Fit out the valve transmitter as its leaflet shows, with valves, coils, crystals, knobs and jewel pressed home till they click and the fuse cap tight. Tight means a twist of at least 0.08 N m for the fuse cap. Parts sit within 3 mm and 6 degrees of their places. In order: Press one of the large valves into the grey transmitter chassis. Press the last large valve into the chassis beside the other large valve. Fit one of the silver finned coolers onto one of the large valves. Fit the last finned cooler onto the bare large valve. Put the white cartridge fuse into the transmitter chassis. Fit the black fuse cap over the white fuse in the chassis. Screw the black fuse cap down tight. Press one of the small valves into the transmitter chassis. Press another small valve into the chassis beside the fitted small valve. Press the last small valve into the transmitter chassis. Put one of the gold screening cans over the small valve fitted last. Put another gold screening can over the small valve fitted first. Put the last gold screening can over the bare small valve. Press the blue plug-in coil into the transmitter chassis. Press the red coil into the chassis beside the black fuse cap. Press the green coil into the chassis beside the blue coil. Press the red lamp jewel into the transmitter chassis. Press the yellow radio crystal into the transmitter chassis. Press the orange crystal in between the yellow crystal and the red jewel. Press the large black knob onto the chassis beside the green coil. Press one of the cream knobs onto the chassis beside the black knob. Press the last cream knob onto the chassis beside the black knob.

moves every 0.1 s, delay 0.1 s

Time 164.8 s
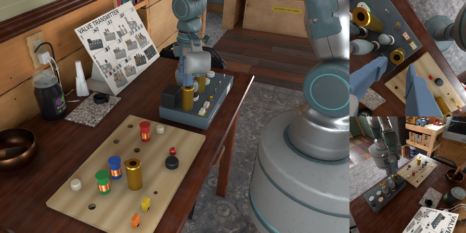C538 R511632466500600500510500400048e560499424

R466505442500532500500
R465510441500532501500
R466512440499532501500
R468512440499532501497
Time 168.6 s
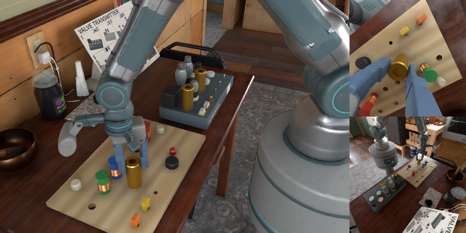C538 R469655394500600501404500473041e526514394

hold
hold
hold
hold
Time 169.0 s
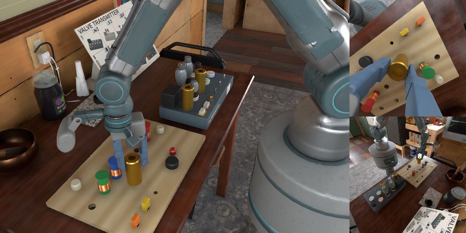C538 R469653394500600501404500473041e527514394

R502500500
R504496505
R508490516
R515483530500501500500
R522479543
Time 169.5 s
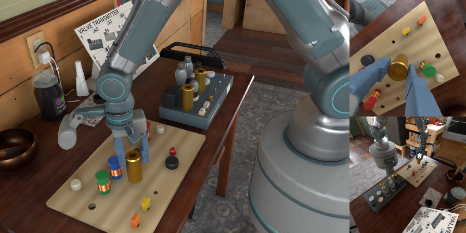C538 R471650398500600501404500473041e531510398

R526477553500501500500
R528478559501502500500
R528480560
R528482557501501499500
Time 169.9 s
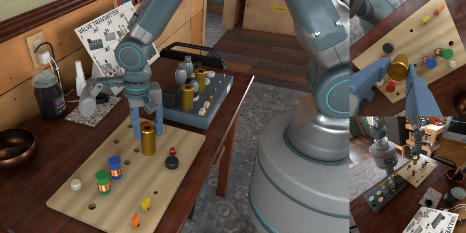C538 R481641420499600500403499475041e542503408

R528482556501501499500
R529481558501502499500
R530479559
R529478559501502500500
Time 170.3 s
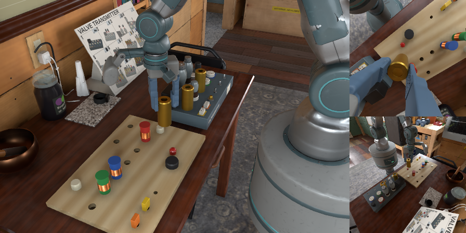C538 R493633443499600500403499477041e553499417

R527478558
R526479557501502499500
R525480557
R526481558501501499500
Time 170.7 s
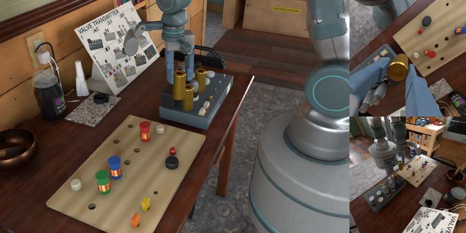C538 R504624467499600500402499479041e561498423

R527488558501501499500
R527499556501502499500
R520513544
R510525524
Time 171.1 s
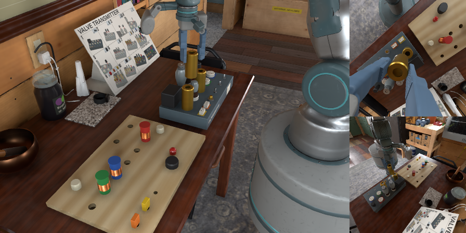C538 R514621490499600500402499481041e563500433

R503526507
R500515499501500500500
hold
hold
